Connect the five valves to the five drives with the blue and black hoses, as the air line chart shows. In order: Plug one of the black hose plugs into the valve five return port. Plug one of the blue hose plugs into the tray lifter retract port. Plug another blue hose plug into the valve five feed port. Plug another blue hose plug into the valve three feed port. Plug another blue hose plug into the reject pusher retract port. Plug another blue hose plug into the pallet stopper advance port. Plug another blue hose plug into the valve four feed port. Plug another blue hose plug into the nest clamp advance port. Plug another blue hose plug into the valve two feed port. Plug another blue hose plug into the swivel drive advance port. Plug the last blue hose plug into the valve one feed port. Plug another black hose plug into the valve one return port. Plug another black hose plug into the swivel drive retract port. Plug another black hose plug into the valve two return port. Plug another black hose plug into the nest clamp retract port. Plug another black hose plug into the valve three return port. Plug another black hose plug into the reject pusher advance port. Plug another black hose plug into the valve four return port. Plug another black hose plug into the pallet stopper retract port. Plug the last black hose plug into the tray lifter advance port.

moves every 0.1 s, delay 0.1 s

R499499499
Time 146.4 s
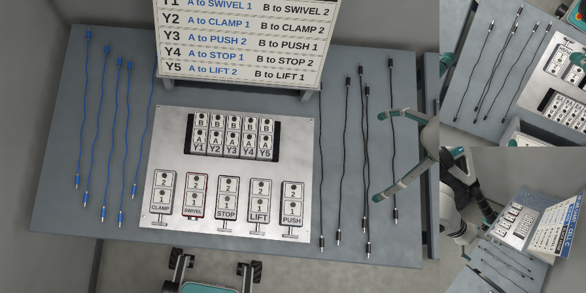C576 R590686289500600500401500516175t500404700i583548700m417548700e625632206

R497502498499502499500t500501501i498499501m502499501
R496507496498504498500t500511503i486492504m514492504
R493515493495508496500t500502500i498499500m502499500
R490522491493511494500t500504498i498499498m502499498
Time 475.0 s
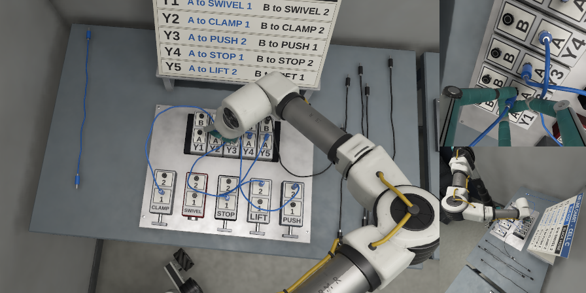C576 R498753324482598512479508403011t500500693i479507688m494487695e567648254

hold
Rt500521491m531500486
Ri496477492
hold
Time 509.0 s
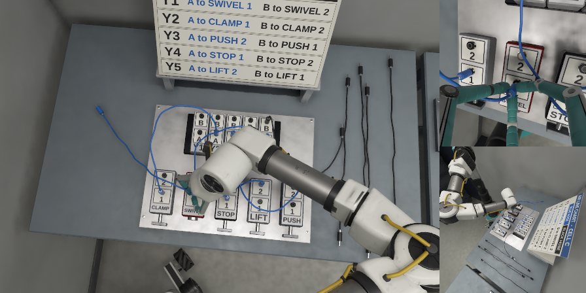C576 R482752280473596496587522455008t500489698i509506698m492504698e575655240

R500501499
R499501499
R498501499
Rt500510497i486492495m514493495
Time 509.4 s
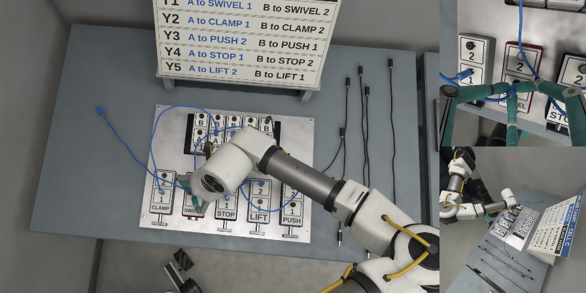C576 R482752280473596496587522455007t500489698i509506698m492504698e575655240

Rt500512496i484491494m516492494
Rt500514495i482489492m518491492
hold
hold
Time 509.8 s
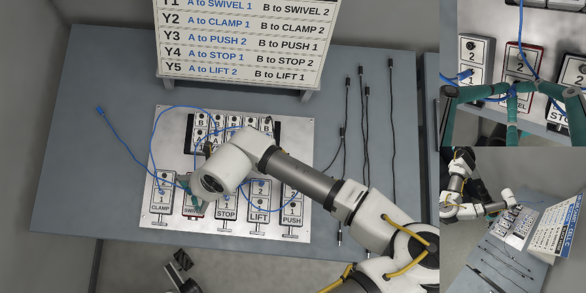C576 R482752280473596496587522455007t500490698i509506698m492503698e575655241

R500502499t500517494i479487490m522489490
R500504499i478487490m522488490
R499506499t500517493m523488489
R499506499i477486489
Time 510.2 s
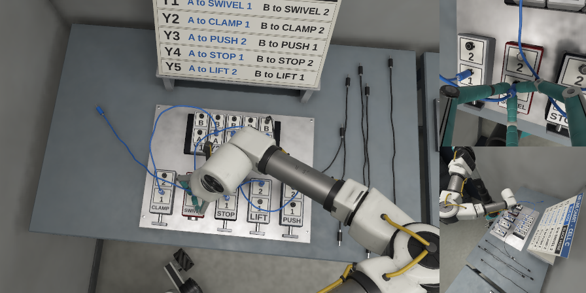C576 R482753280473596496587522455006t500490698i509506698m492503698e575655241

R499505499
hold
hold
hold
R499505499t500520492i474484487m526486487
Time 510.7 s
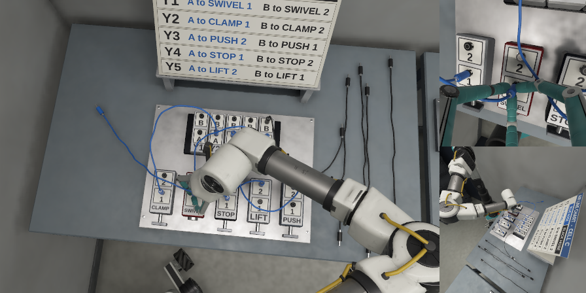C576 R482753280473596496586522455006t500490698i509506698m492503697e574655241

R499507499t500521492i473484487m527486487
R500509499e498494506
R500510499
hold
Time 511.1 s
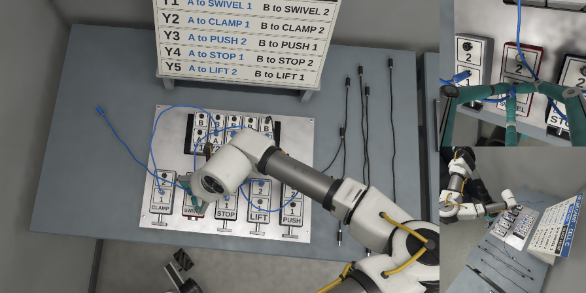C576 R482755280473596496586523455006t500490698i508506697m492502697e574654242

R499506499
hold
hold
R499503499
R500500499t500520492i476485489m527488488
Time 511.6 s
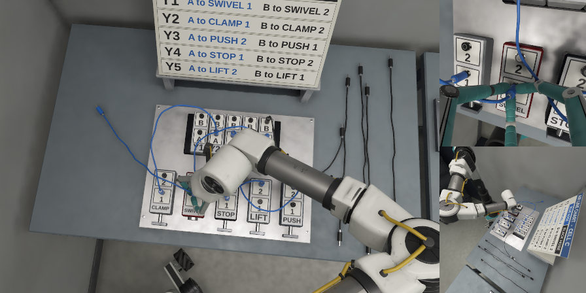C576 R482755280473596496586523455006t500490698i507506697m491501697e574653243

R500497499t500519492i477485489m526489488
R500496499
R499496499t500518493i478485490m525489489
hold
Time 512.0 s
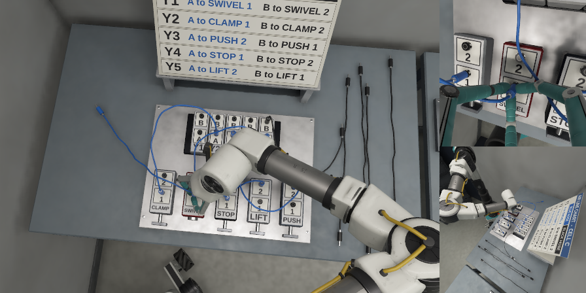C576 R482754280473596496587522455006t500490698i508506697m491502698e574653243

hold
Ri479486490m524489489
R500498499t500512496i485489493m517493493
Rt500500499i498497499m503501499
Rt500493502i507502502m494506501
Rt500492502i508503502m493507501
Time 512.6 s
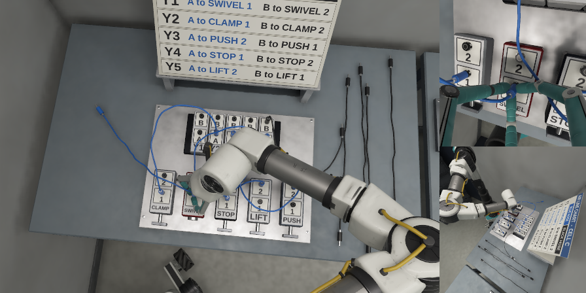C576 R482754280473596496587522455008t500489698i508507698m491503698e574653243

Rt500493502i508503502m493507501
Rt500498500i506502500m497502500
R499498498i503501500
R499493498i499500500m501499500
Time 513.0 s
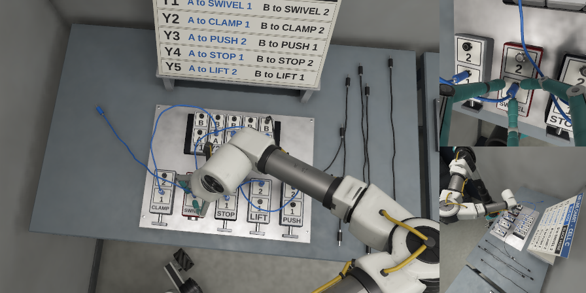C576 R482754280473596496587522455026t500481700i517510700m483510699e574653242

R499486499i498499500
R499480500
R498473501500500499500
R495463502501498497500e500501500
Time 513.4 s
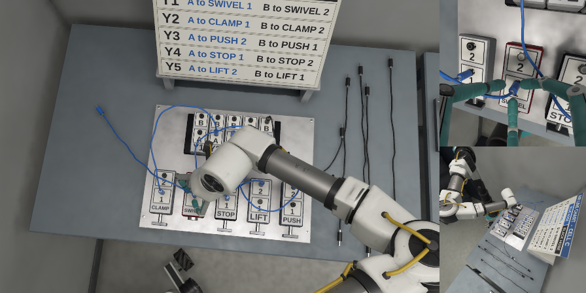C576 R482751281473596496586522455024t500482699i516509700m484509699e575653241

R491453504502495494500t500499500m499500500
R487448507504491490500
R483446510506488487500
R481450512507486485500
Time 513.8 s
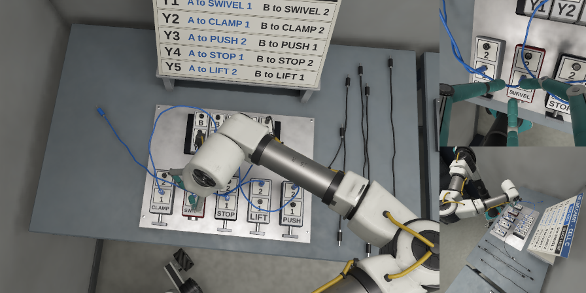C576 R480737282479598497590518460025t500481699i516509700m484509699e573652244

R481456513507486486500
R486470509505490490500
hold
hold
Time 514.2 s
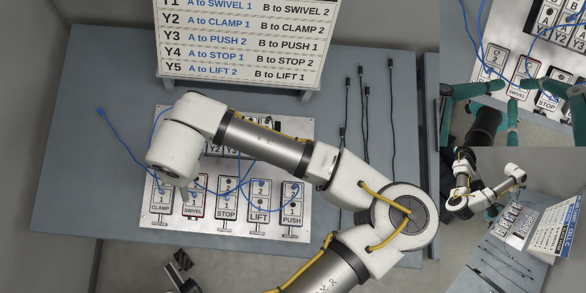C576 R475722287494600503597507475025t500481699i516509700m483509699e564650258

hold
hold
hold
hold
